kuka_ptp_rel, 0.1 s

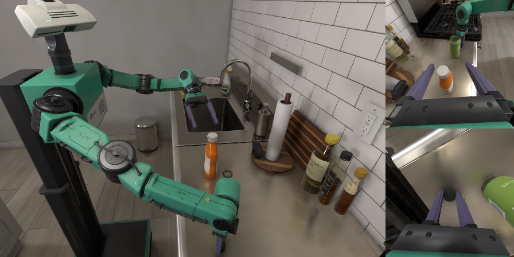R joints 66 38 -59 19 -111 78 -172, 541 -406 907, 0 0 -100, 50 87 0, 30. L joints 61 30 -53 77 -82 59 -45, 540 -59 1144, 23 -81 -54, -96 -26 0, 80. Torso joints 855. Camera 411 -771 1563, 9 85 -52, 99 -11 1

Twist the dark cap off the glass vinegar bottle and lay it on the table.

R: PTP_REL {A1 -0.15, A2 0.27, A3 -0.02, A4 0.57, A5 0.06, A6 0.09, A7 0.26}
R: GRIP(48.5)
L: PTP_REL {A1 0.50, A2 -0.88, A3 0.17, A4 -6.96, A5 2.52, A6 4.91, A7 -8.59}
